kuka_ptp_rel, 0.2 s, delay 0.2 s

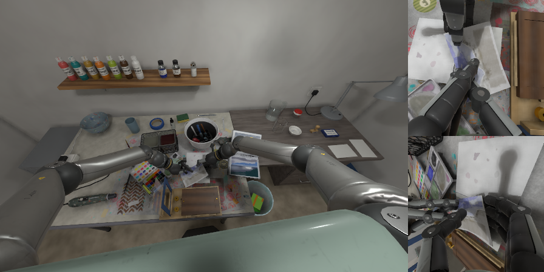R joints 47 32 -84 70 -36 5 -159, 533 -58 46, 11 61 -78, 9 -79 -61, 32, tips 0 -26 145, 23 24 147, 0 24 147, -23 24 146. L joints 57 27 -101 70 -34 11 123, 500 33 44, -4 -59 -81, -100 8 -1, 0, tips 0 -22 143, 23 -3 154, 0 -32 158, -23 -8 155. Torso joints 873. Base. Head -9 52. Camera 129 -12 853, 61 -9 -78, -15 -99 0

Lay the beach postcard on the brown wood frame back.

R: PTP_REL {A1 0.09, A2 -0.68, A3 -0.22, A4 -1.79, A5 -0.46, A6 2.86, A7 -0.96}
R: GRIP(27.5)
R: SET_index({index_x 0.0, index_y -1.1, index_z 0.4})
R: SET_middle({middle_x 0.0, middle_y -0.9, middle_z 0.4})
R: SET_ring({ring_x 0.0, ring_y -1.6, ring_z 0.4})
